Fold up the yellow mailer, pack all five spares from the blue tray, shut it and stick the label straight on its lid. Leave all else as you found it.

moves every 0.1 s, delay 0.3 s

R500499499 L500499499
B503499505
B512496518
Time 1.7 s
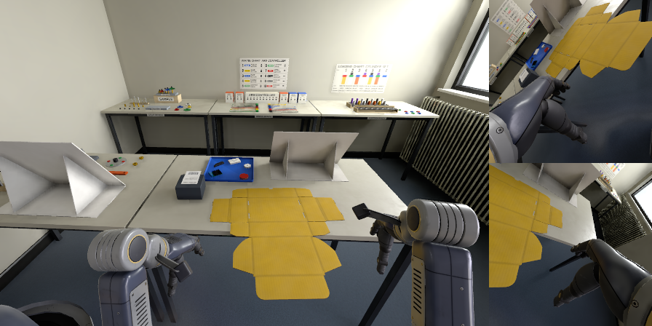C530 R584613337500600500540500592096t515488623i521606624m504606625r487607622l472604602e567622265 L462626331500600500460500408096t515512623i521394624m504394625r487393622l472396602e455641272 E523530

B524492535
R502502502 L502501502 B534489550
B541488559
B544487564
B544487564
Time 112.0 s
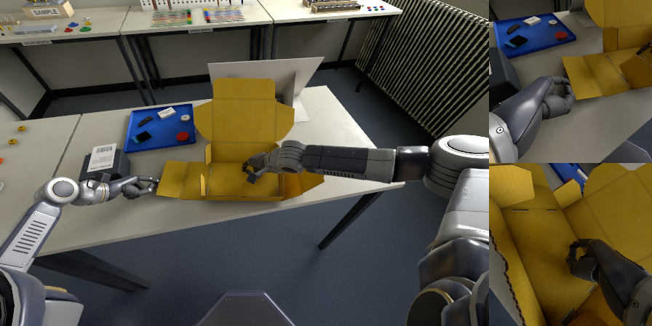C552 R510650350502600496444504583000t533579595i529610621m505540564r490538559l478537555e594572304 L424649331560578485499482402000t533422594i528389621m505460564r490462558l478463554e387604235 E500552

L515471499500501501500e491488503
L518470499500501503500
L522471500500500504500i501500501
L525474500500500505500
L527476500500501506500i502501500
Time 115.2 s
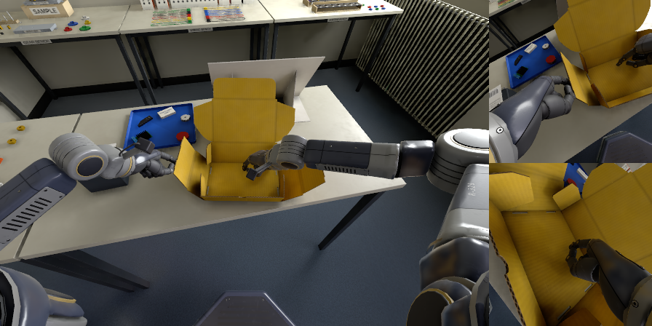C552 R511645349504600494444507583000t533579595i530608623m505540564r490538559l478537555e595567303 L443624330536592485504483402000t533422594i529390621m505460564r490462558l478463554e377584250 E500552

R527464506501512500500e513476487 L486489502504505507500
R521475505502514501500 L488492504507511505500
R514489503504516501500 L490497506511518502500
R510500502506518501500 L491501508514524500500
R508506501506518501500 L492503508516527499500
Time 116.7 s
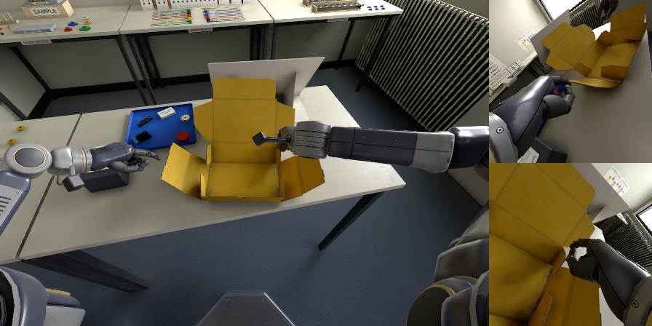C552 R530622355500600510507490599000t533579595i529610621m505540564r490538559l478537555e602556298 L423624339525596511440524424000t533422594i529390621m505460564r490462558l478463554e380593240 E500552

R501501499
R501500499
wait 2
Rt500499500
Rt500493508i499499501m500499504r500500501
Rt497473523i496498502m500500522r500495511l501498504
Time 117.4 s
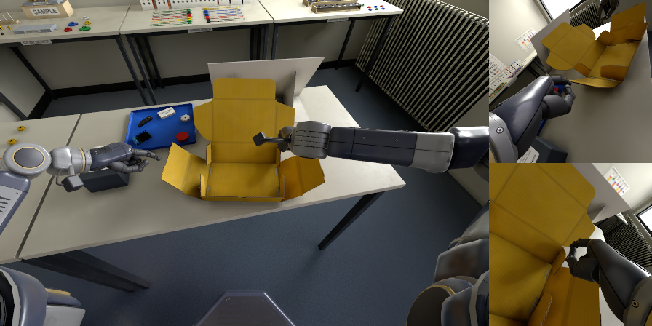C552 R530622355500600509507491599000t533579595i529610621m505540564r490538559l478537555e602556298 L422624339525596511440524424000t533422594i529390621m505460564r490462558l478463554e380593240 E500552

Rt490436532i494497503m499526553r499509546l501498526
Rt487425522i494496502m499559555r496546562l498521550
Rt486440507i496497501m499558537r498571548l491559546
Rt490463495m499539510r498562519l493567522
Rt494483496m500519500l497547498
Rm500511500r500511498l501516494
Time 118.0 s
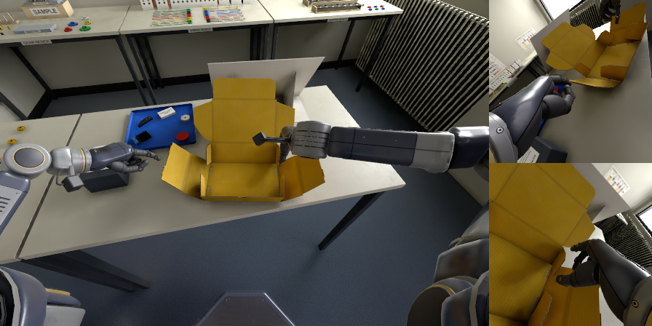C552 R530622355500600510507491599062t523513628i522605624m504575622r488558616l477542595e602556298 L422624339525596511440524424000t533422594i529390621m505460564r490462558l478463554e380593240 E500552

Rm500507500r500503499l501507497
Rl500504498 Lt500500501
Lt500508510i498500501m500501505r500501501
Lt497527524i496502502m500497528r500503517l501503506
Lt490564531i493506503m499470554r498489548l501501530
Lt486571522i494505502m499447553r497450561l497476551
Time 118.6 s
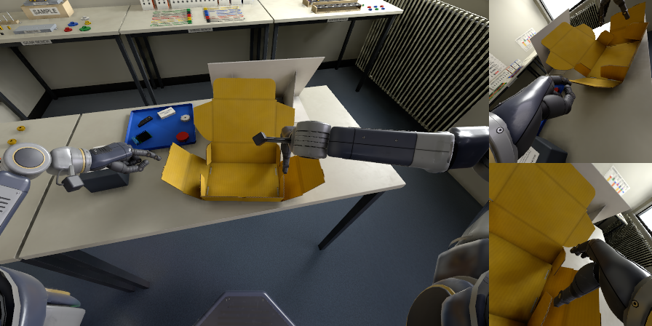C552 R530622355500600510507491599096t515488623i521603625m504606626r487607622l472603603e602556298 L422624339525596511440524424000t533422594i529390621m505460564r490462558l478463554e380593240 E500552

Lt487557508i496502501m499438533r497434546l491438543
Lt491533497m500459509r499446517l493437521
Lt495518496m500481500l498458499
Lm500493499r500487497l500483494
Ll500492496
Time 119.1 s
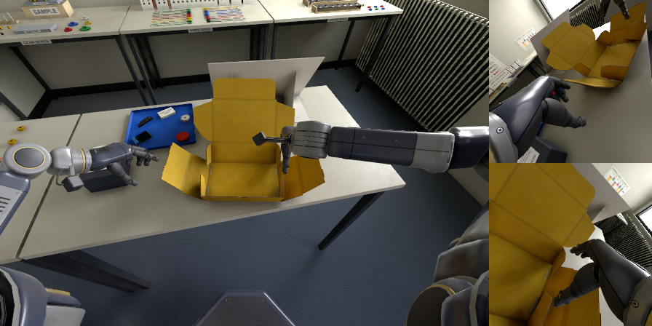C552 R530622355500600510507491599096t515488623i521603625m504606625r487607622l472604602e602556298 L422624339525596511440524424074t520494627i522395624m504414625r487424623l475442606e380593240 E500552

R501502499i500503499 L503502502501503499500t499490501i500507501m500508500r500505499l500507503
R500506498499499500500 L507509508503507498500i500512501m500512500r500512500
R500508497499498500500 L510514512504510498500t500486501i500513501m500512500r500512500l501508504
R500509497499498500500 L510514512505511498500t500490500i500512500m500512500r500512500l501508503
R501509497499498500500 L508511509504509498500t500490500i500511500m500512500r500511500l500508502
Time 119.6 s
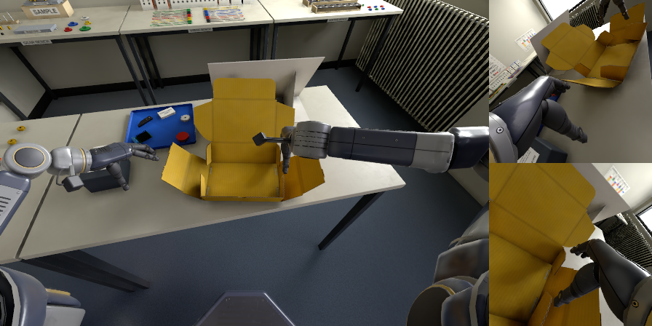C552 R530623355500600510507490599096t515488623i521603625m504606625r487607622l472604602e602557298 L423624339525596511438525425096t515509624i521396625m504396625r488396622l472398604e380594241 E500552

R501508498 L504505504t500498500i500502500m500501500r500506500l500505501
R501506498 Lt501486499i500508500m500504499r500504500l500503500
Lt500498500i500503500m500503500
R500500499 Lt500498500
hold
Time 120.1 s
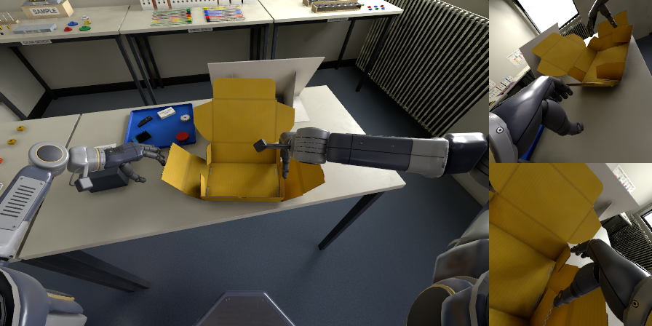C552 R530628354500600508503492600096t515488623i521604625m504606625r487607622l472604602e602560297 L427630344531594512429532437063t515492625i521414625m504415625r488415622l472414610e383599248 E500552

hold
R501500498501500500500t500507502i500492501m500493500r500493500l500495503
R501500497t500512502i500488501m500488500r500488500l500491505
R500500496502500500500t500511501m500488500r500488500l500492504
Rt500504500i500494499m500495500r500496500l500497502
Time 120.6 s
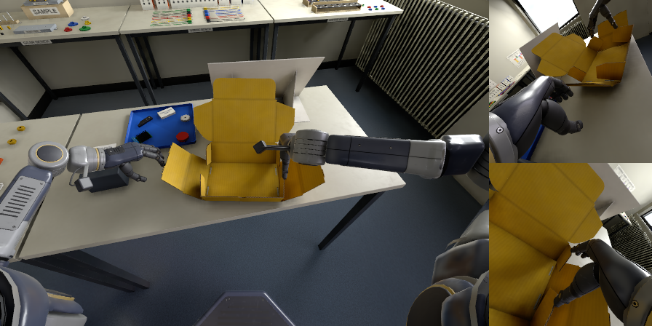C552 R530628354500600508504492600096t515488623i521604625m504606625r487607622l472604602e602560298 L427630345531594513429531437056t515489625i521417625m504417625r488417622l473414609e383599248 E500552

R501501497501501500500t500502500i500500499m500496500r500496500l500497501
R501501497501501500500t500499500i500502500m500500499
R501501496502500500500t501514501i500495501m500496500
R501501496t501527499i500487501m500493500
Rt502532497i499483500m500491500
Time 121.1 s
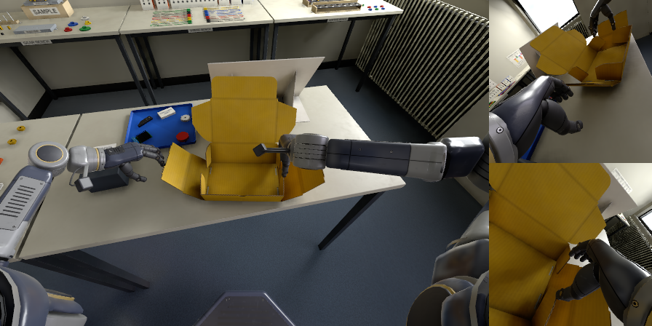C552 R530628353500599510504490599079t515499625i521592626m504594625r487595622l472597606e602561297 L427630345531594513429531437056t515489625i521417625m504417625r488417622l473414609e383599248 E500552

Rt501522496i500486499m500492499 L501499499
Rt499479500i500510499m500505500
Ri501517498
Ri501519498
Ri500512498m500502500
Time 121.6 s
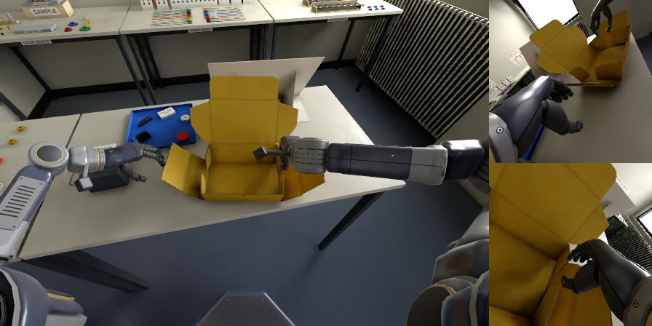C552 R530629352500599512504488599036t516531623i520578626m504585625r487592622l473590609e603562297 L427630345531594513429531437056t515489625i521417625m504417625r488417622l473414609e383599248 E500552

Rt500495499i500504500
Ri500496501
R500499499t501496499i500493501e500496501
R500493501
R501486504i500496501
